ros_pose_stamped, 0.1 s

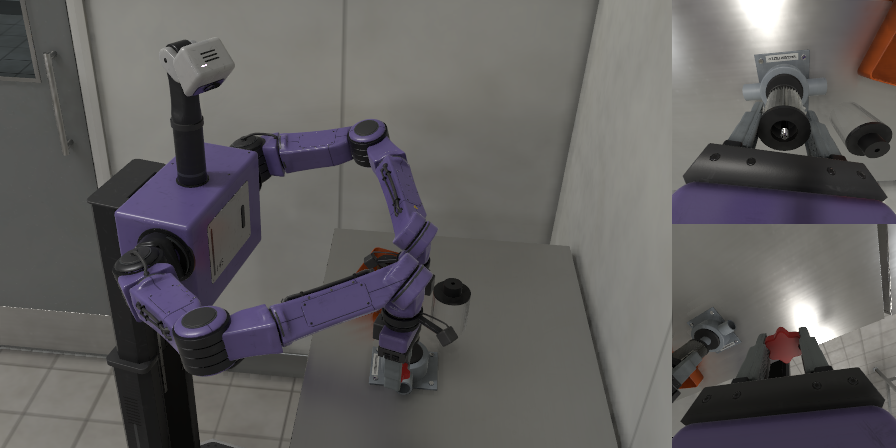R 566 -239 242, 0 0 -100, -7 -100 0, 42. L 526 27 154, 0 0 -100, 6 100 0, 57. Base. Camera 776 -1259 1238, -26 80 -55, 95 32 2
right_pose: {position: {x: 0.5664, y: -0.2389, z: 0.2418}, orientation: {x: -0.999, y: 0.036, z: 0.001, w: 0.001}}
right_gripper: {position: 0.0416}
left_pose: {position: {x: 0.5262, y: 0.0269, z: 0.1544}, orientation: {x: 0.028, y: 1.000, z: -0.001, w: 0.001}}
left_gripper: {position: 0.0573}
base: {forward: 0.0000, left: 0.0000, turn_left: 0.000}

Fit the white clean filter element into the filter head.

right_pose: {position: {x: 0.5662, y: -0.2387, z: 0.2421}, orientation: {x: -0.999, y: 0.036, z: 0.000, w: 0.001}}
right_gripper: {position: 0.0320}
left_pose: {position: {x: 0.5255, y: 0.0274, z: 0.1455}, orientation: {x: 0.028, y: 1.000, z: -0.001, w: 0.002}}
left_gripper: {position: 0.0473}
